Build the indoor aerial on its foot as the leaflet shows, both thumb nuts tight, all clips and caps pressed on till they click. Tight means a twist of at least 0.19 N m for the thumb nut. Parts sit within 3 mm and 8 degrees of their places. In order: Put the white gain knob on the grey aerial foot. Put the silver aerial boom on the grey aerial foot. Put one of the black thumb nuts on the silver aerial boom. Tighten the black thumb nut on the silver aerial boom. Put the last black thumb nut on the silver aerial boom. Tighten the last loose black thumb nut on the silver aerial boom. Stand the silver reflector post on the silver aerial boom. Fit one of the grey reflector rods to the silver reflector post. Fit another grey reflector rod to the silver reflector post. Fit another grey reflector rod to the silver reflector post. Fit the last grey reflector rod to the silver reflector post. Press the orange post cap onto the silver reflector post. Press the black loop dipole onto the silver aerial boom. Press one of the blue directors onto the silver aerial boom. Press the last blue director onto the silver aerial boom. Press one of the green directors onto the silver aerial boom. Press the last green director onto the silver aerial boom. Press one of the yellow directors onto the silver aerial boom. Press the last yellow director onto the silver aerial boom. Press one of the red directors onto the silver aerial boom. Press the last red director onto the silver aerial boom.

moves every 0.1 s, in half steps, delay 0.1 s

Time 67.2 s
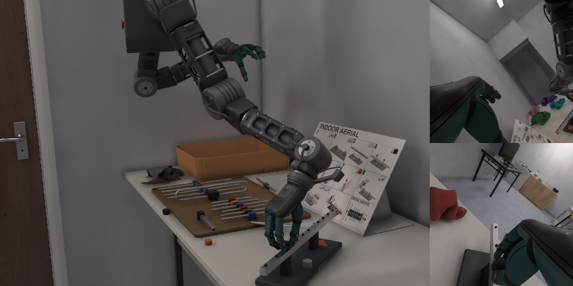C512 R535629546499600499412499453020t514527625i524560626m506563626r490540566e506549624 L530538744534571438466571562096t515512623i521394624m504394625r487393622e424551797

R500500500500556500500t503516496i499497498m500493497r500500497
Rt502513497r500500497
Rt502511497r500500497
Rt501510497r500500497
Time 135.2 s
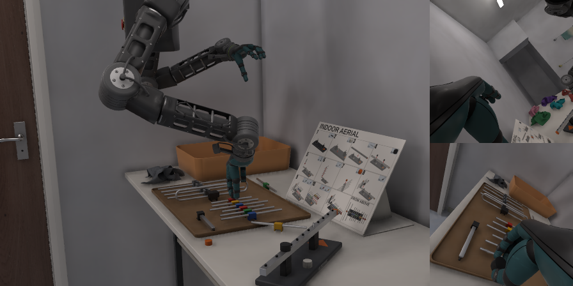C512 R514620621500600500490500600016t515530624i524560626m506561625r490543555e440539589 L530537744534571438466571562096t515512623i521394624m504394625r487393622e424552797

R603490409500526500500
R605494407500526498500
R603498407498524500500
R603502407498524500500
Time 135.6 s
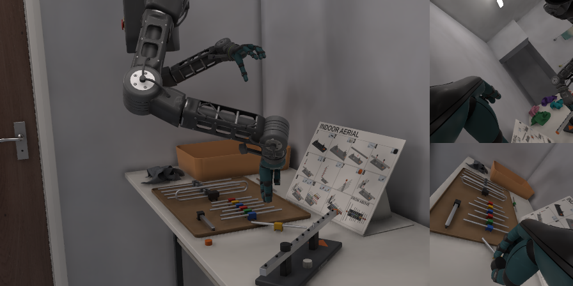C512 R536618602500600501509499600016t515530624i524560626m506561625r490543555e457541587 L530538744534571438466571562096t515512623i521394624m504394625r487393622e424552797

R603506409498528500500
R590518420498524500500
R568530438498518498500
R540528464498512498500
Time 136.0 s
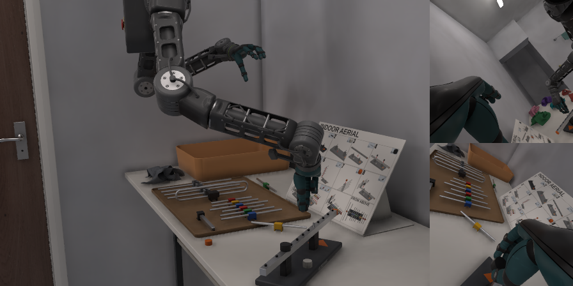C512 R556621584500600501526499597016t515530624i524560626m506561625r490543555e478541588 L530538744535571438466571562096t515512623i521394624m504394625r487393622e424552797

R513516487
R502506498
hold
hold
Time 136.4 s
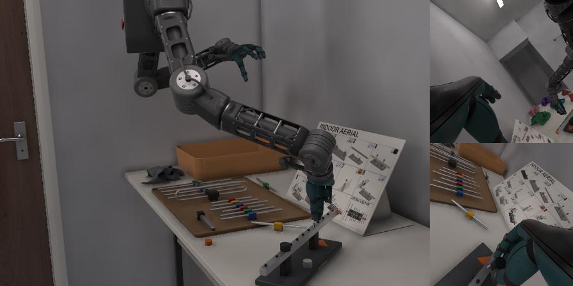C512 R560623581501600501530499596016t515530624i524560626m506561625r490543555e481541589 L530538744534571438466571562096t515512623i521394624m504394625r487393622e424552797

R493506505
R487512509
R489514509
R498512504
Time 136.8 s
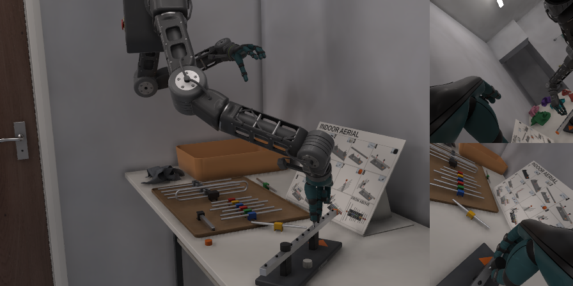C512 R558625582501600501530499596016t515530624i524560626m506561625r490543555e479542589 L530538744534571438466571562096t515512623i521394624m504394625r487393622e424552797

R502510500
R500508500
R500508500
R500508500
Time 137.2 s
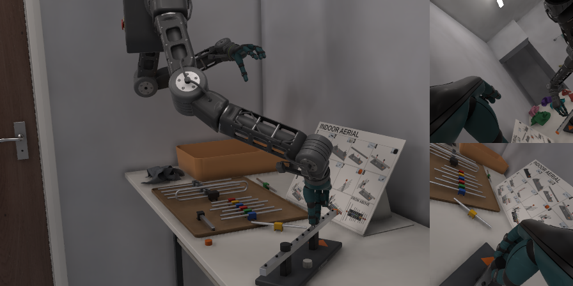C512 R558627583501600501529499596016t515530624i524560626m506561625r490543555e480543590 L530538744534571438466571562096t515512623i521394624m504394625r487393622e424552797

hold
hold
hold
R500502500500532500500
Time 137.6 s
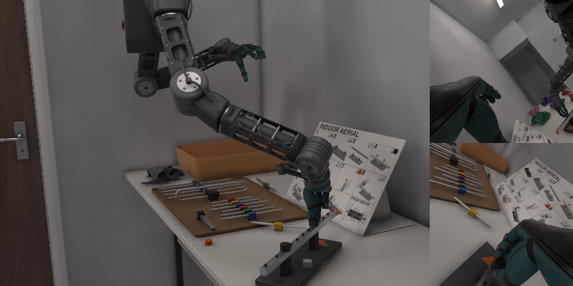C512 R558628583501600501530499596017t515530624i524560626m506561625r490543555e481543590 L530537744534571438466571562096t515512623i521394624m504394625r487393622e424552797

R500504500500566500500t502518495m499492497
R500504502500592498500t502517495
R500504502498604498500i498491497e398530537
R500502502498608498500t502516495m500494498
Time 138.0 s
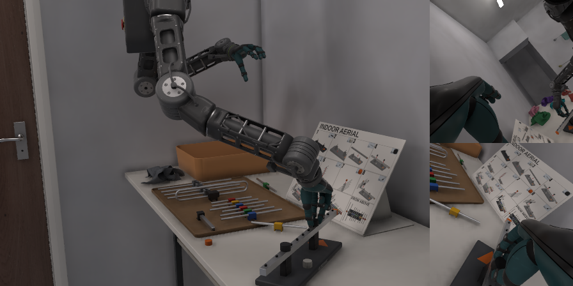C512 R558628583501600500571499570016t515529624i524560625m506561625r490543555e463547594 L530538744534571438466571562096t515512623i521394624m504394625r487393622e424552797

R500502502500606498500e426534565
R500502502500602498500
R502500502498598498500e475550616
R502500500498594498500
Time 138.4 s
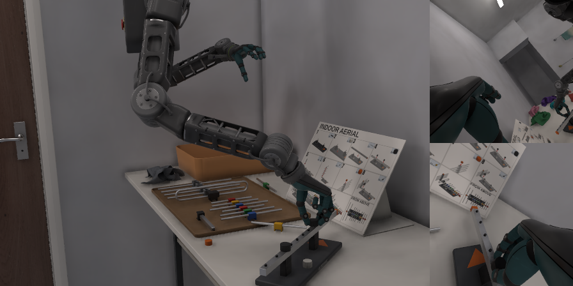C512 R558628583500600500600500502017t515529624i524560625m506561625r490543555e452556611 L530538744534571438466571562096t515512623i521394624m504394625r487393622e424552797

R502502500498594498500e525540643
R502500500498596500500e537526620
R502500500498598500500i498492497e545514597
R502502500498598500500e550508565
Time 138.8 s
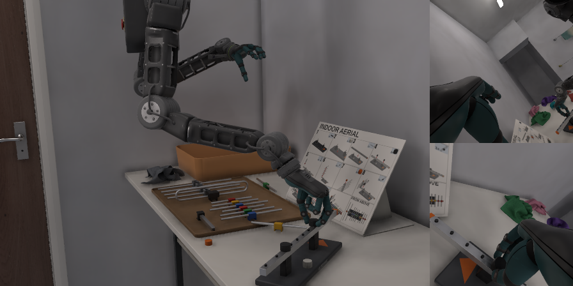C512 R558629583500600500573500432017t514529624i524560625m506561625r490543555e458562636 L530538744534571438466571562096t515512623i521394624m504394625r487393622e424552797

R502502500498602500500e555504531
R502500500498606500500e562500500
R502502500498610500500e573496473
R502502500500612500500e587490456
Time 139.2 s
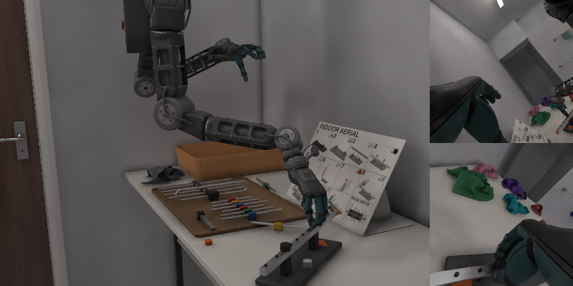C512 R558629583500600500507500400017t514529624i524560625m506562625r490543555e471562637 L530537744535571438466571562096t515512623i521394624m504394625r487393622e424552797

R500502500500614500500e597482449
R500502498500614502500e610472464
R500502496500614502500
R498502496500616500500
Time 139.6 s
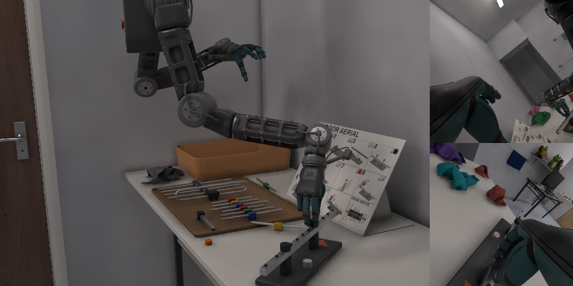C512 R558629582500600500440500420017t513529624i523560625m506561625r490543555e492557631 L530538744535571438466571562096t515512623i521394624m504394625r487393622e424552797

R498502496498616500500
R499502494500614500500
R498500498500586502500t506516496
R500500498500542502500
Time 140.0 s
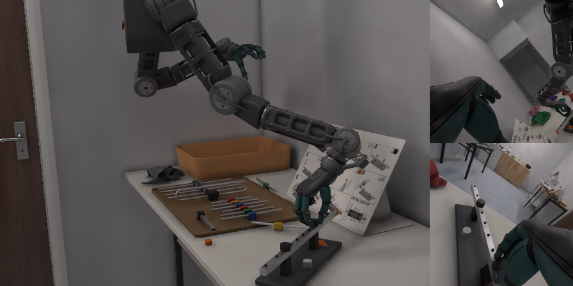C512 R558629583499600501400499494017t512529624i523559625m506562625r490543555e512545625 L530537744535571438466571562096t515512623i521394624m504394625r487393622e424552797

hold
hold
Rt506515496
R500498498500496500500t503507499i500496499m500496499
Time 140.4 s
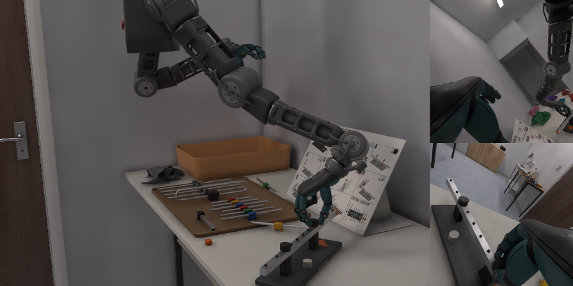C512 R558629583499600501400499498017t513529624i523560625m506562625r490543555e513544624 L530537744534571438466571562096t515512623i521394624m504394625r487393622e424552797

R500494498500488500500t500499500i500501500m500501500
R502492498500464500500t500498500i500502500m500502500
R502490498500436500500t500496500i499504500m500505500
R502494502500410500500t500492500i500510500m500509500r500499503
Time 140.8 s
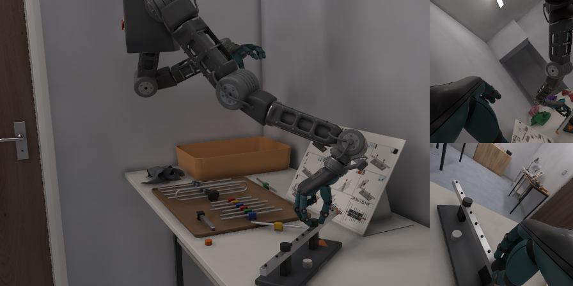C512 R558627582499600500404499474023t513526624i523562625m506565626r490543555e508549628 L530537744534571438466571562096t515512623i521394624m504394625r487393622e424552797

R501498506500394502500t501495500m500508499r500499505
R499500506500388502500m500504499r500499506
R500500504500388500500t501500500i500502500r500499506e377536482
R500502504500388500500t501500500r500499505
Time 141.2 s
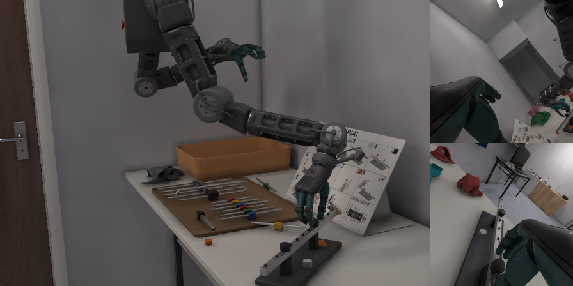C512 R558627583499600499451499413035t514521624i524571625m506572625r490541562e485559630 L530537744534571438466571562096t515512623i521394624m504394625r487393622e424552797

R500502504502388500500
R500500504502388500500r500499502e386496433
R498500502500388500500
R498500500500388500500
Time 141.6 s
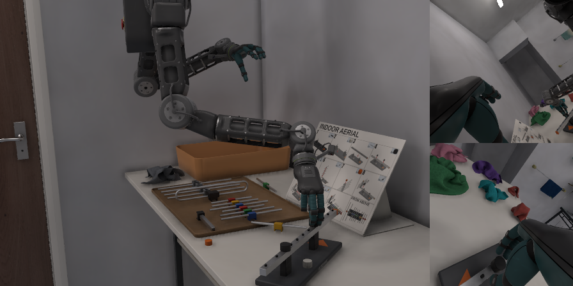C512 R558627584499600499520499402036t515521624i524572625m506572625r490540566e461558617 L530538744534571438466571562096t515512623i521394624m504394625r487393622e424551797

R498500500502388500500e429446383
R500498498504388498500
R498498496504392498500
R498498496504406500500e509408382
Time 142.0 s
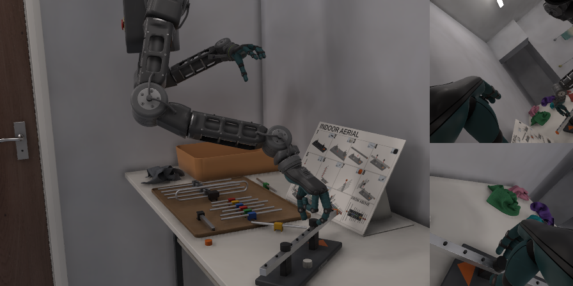C512 R558627584500600498590499456036t515521624i524572625m506572625r490540566e451544592 L530538744534571438466571562096t515512623i521394624m504394625r487393622e424552797

R498500496502422500500e527420410
R502498496504432498500e546418418
R503498494502448498500
R505496486500470498500
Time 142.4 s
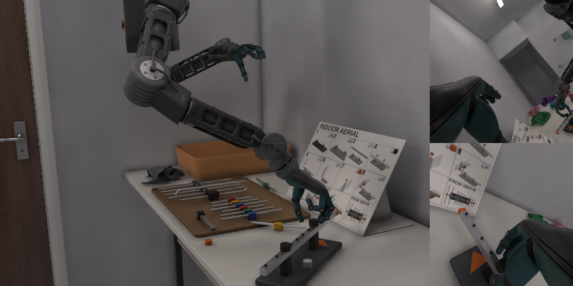C512 R557627585501600499600499502036t515521624i524572625m506572625r490540566e458528575 L530538744534571438466571562096t515512623i521394624m504394625r487393622e424551797

R503498494502480500500
R500498498502482500500
R502498496502482500500
R500500498502482500500e550454479
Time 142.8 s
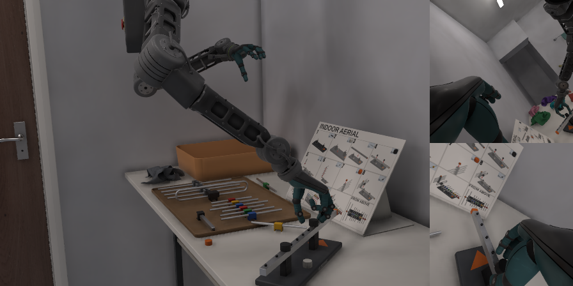C512 R558627584501600500598499520036t515521624i524572625m506572625r490540566e468518568 L530538744534571438466571562096t515512623i521394624m504394625r487393622e424551797

R499498492498484502500e535468487
R497500494498484502500e516488496
R500500498500482500500
R502500500502482500500
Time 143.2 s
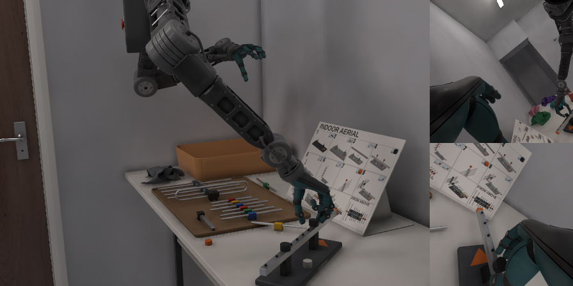C512 R558627583501600499595499532036t515521624i524572625m506572625r490540566e472515567 L530538744534571438466571562096t515512623i521394624m504394625r487393622e424552797

R500500502500482500500
R500500500500482500500
R502500498500464500500e482544524
R500500498500440502500
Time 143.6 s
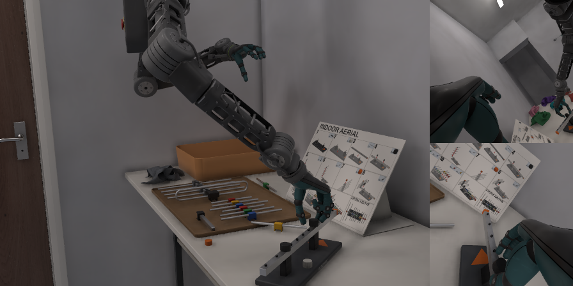C512 R558627583501600500588499548036t515521624i524572625m506572625r490540566e468522571 L530538744534571438466571562096t515512623i521394624m504394625r487393622e424552797

R500500500500422500500
R502504496500406500500
R502508496502400500500
R502506498502430502500
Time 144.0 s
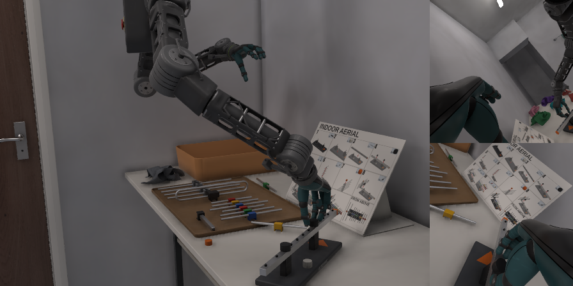C512 R558628583501600501541499591036t515521624i524572625m506572625r490540566e479531578 L530538744534571438466571562096t515512623i521394624m504394625r487393622e424552797

R500502500500470502500
hold
hold
R502498496498504500500t500504500i500496500m501496500
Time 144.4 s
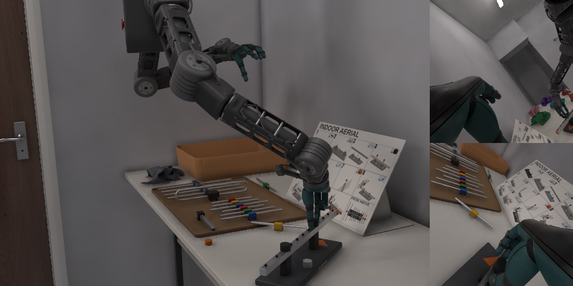C512 R558628583501600501529499596035t515522624i524572625m506572625r490540566e483532580 L530538744534571438466571562096t515512623i521394624m504394625r487393622e424552797

R501498494498506500500i500495500
R498500496500508500500t500504500i500495500m500496500
R500500500500510500500t500504500i500495500m500496500
R500500500500516500500i500495500m500496500
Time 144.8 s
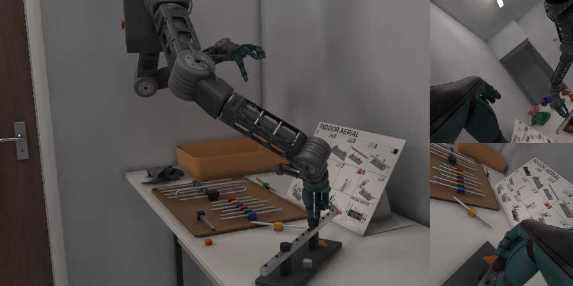C512 R558628582501600501533499594026t515526624i524566625m506568625r490540566e481531579 L530538744534571438466571562096t515512623i521394624m504394625r487393622e424552797

R500500500500526500500t500504500i500495500m500496500
R498500500500546500500t500504500i500495500m500501500
R498500500500564500500t500504500i500501500
R498500500500574498500t501503499i500498499m500497499e444476475
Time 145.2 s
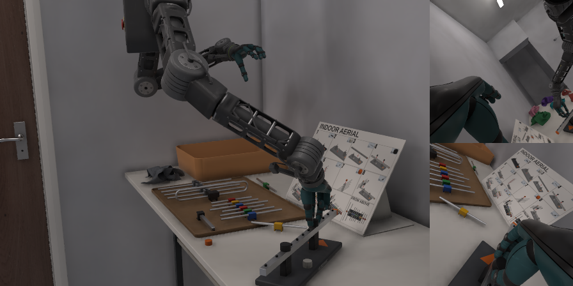C512 R558628582500600501562499579020t515530624i524562626m507567625r490540566e473530576 L530537744534571438466571562096t515512623i521394624m504394625r487393622e424552797

R502500500498576498500t501507497i499495498m500493498r500501498
R502500500498570498500t501511496i499492497m499491497r500500497e483454468
R500498500500544498500t501513496r500500497
R500498498i499494498r500500497
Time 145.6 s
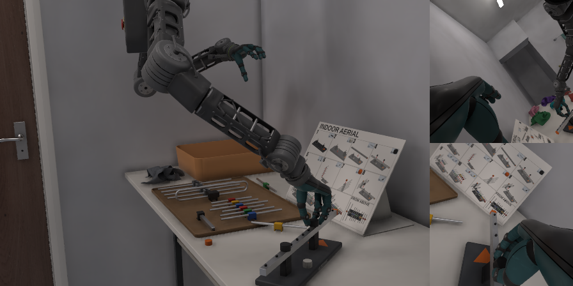C512 R558628583501600500589499545016t515532623i524560625m506566625r490540564e468522571 L530537745534571438466571562096t515512623i521394624m504394625r487393622e424551797

Rt501512497r500500497
Rr500500497
Rt501509498i499496499m500494498
R500498498t500503499i500498499m500498499r500500501
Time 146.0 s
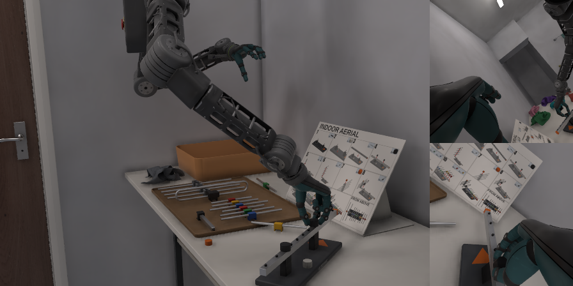C512 R558628583501600500591499542016t515532624i524560625m506566625r490540560e468522571 L530537744534571438466571562096t515512623i521394624m504394625r487393622e424551797

Rt500499500i500501500m500501500r500500502
R500498498t500497500i500503500m500503500
Rt500495500i500505500m500505500
Rt500492500i500510500m500506500r500500502
Ri499509500m500502500r500500503
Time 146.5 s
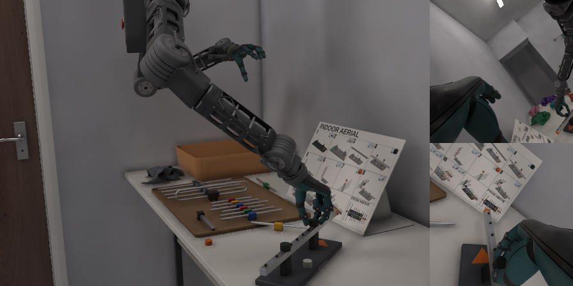C512 R558628582501600500591499542028t515526624i525567625m506572625r490540562e468522570 L530538744534571438466571562096t515512623i521394624m504394625r487393622e424551797

Ri499505500r500500503
Rm500499500r500500503
Rt500499501e494506503
R500500502e483520510
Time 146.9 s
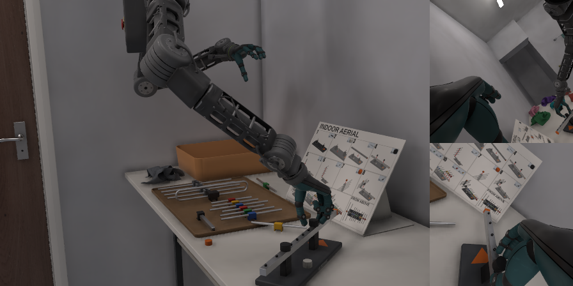C512 R558628582501600500591499542035t515522624i524572625m506572625r490540566e467522571 L530538744534571438466571562096t515512623i521394624m504394625r487393622e424551797

Re478528518
R500500500e482524516
Re491512509
hold
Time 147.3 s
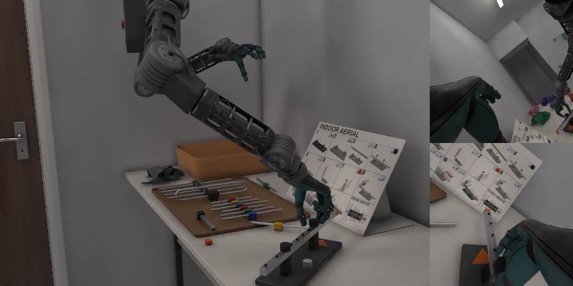C512 R558628583501600500591499542035t515522625i524572625m506572625r490540566e464527574 L530537744534571438466571562096t515512623i521394624m504394625r487393622e424551797

hold
R500500498500474500500
R502498496500444500500
R504494498500420500500
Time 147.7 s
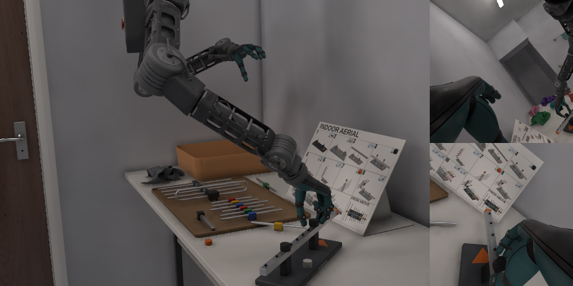C512 R558628582501600500581499559035t515522625i524572625m506572625r490540566e466530576 L530538744534571438466571562096t515512623i521394624m504394625r487393622e424551797

R504494498500406500500
R502496498500400502500
R500498498500398502500
R500504496500398502500
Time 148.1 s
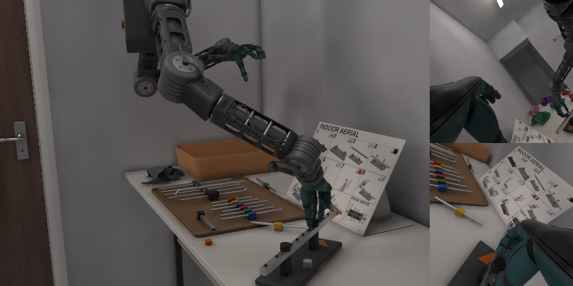C512 R558627582501600501533499594035t515522625i524572625m506572625r490540566e483533581 L530538744534571438466571562096t515512623i521394624m504394625r487393622e424551797

R500508496500406502500
R502504498500440502500
hold
hold
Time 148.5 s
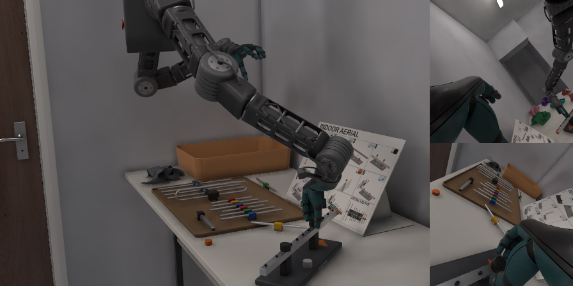C512 R559628582501600502479498598035t515522625i524572625m506572625r490540566e499533588 L530537744535571438466571562096t515512623i521394624m504394625r487393622e424551797

R498502498498500502500
hold
R500500500t500506500i500497501m500495500
R500500502500502500500
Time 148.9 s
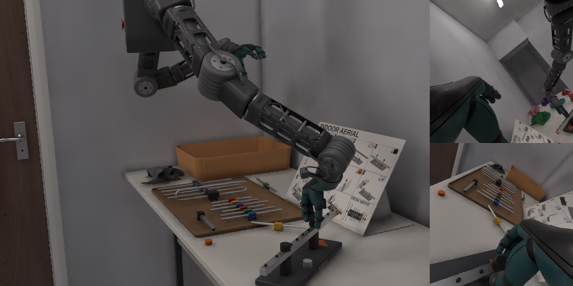C512 R558628582501600501479499598035t515522625i524572625m506571625r490540566e499533588 L530537744534571438466571562096t515512623i521394624m504394625r487393622e424551797

R500500504500506500500t500506500i500496500m500495500
R500500504500508500500t500505500i500494500m500495500
R498502502500510500500t500505500i500494500m500495500
R500500500500516500500t500500499i500494500m500495500
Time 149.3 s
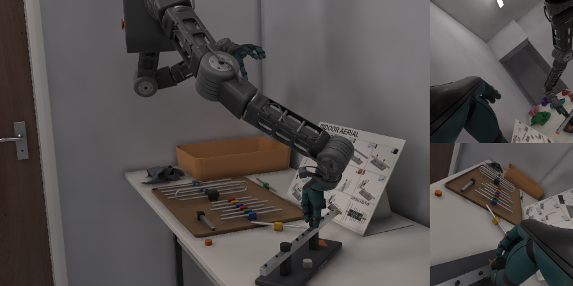C512 R558628583501600501483499599022t515529625i524566626m506565626r490540566e497533587 L530538744534571438466571562096t515512623i521394624m504394625r487393622e424551797

R500500500500524500500i500494500m500500499
R498502500500544500500i500494499m500500499
R498500500500566498500t501507499i500499499m500497499e425498465
R498500500498588498500t502513497i499497498m500493498r500500498
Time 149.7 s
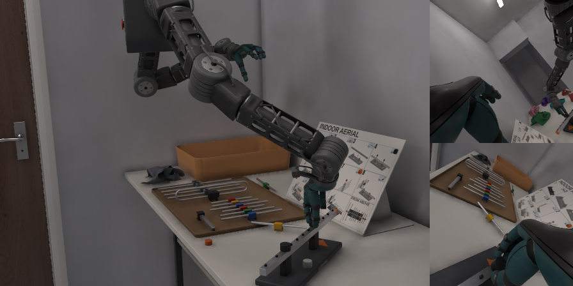C512 R558628583500600501508499600020t515528624i524561626m506564625r490540566e487534583 L530537744534571438466571562096t515512623i521394624m504394625r487393622e424551797

R500500500498602498500t502518496i498495498m500490497r500500497
R502500500500602498500i498493498r500500497
R500500500500596498500i499493498r500500497e426476473
R502500500500578498500t501515495m499489496r500500497e454466472
